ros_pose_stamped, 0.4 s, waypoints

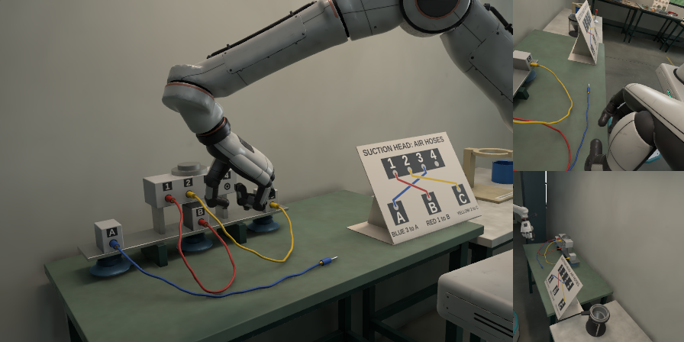R 537 386 207, 34 9 -93, -22 -96 -17, 15, tips 24 41 154, 25 93 156, 9 62 105, -14 57 94, -30 55 85. Base. Camera -296 780 490, 86 -46 -21, -48 -87 -4
pose: {position: {x: 0.5370, y: 0.3859, z: 0.2067}, orientation: {x: -0.976, y: 0.123, z: -0.168, w: 0.068}}
gripper: {position: 0.0148}
thumb: {thumb_x: 0.0242, thumb_y: 0.0411, thumb_z: 0.1543}
index: {index_x: 0.0246, index_y: 0.0925, index_z: 0.1564}
middle: {middle_x: 0.0092, middle_y: 0.0618, middle_z: 0.1049}
ring: {ring_x: -0.0141, ring_y: 0.0569, ring_z: 0.0941}
little: {little_x: -0.0302, little_y: 0.0551, little_z: 0.0848}
base: {forward: 0.0000, left: 0.0000, turn_left: 0.000}

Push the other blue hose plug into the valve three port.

pose: {position: {x: 0.5481, y: 0.3088, z: 0.1737}, orientation: {x: -0.923, y: 0.313, z: -0.221, w: -0.031}}
gripper: {position: 0.0149}
thumb: {thumb_x: 0.0241, thumb_y: 0.0407, thumb_z: 0.1542}
index: {index_x: 0.0239, index_y: 0.0929, index_z: 0.1563}
middle: {middle_x: 0.0092, middle_y: 0.0617, middle_z: 0.1048}
ring: {ring_x: -0.0141, ring_y: 0.0574, ring_z: 0.0937}
little: {little_x: -0.0298, little_y: 0.0550, little_z: 0.0848}
base: {forward: 0.0001, left: 0.0000, turn_left: 0.000}
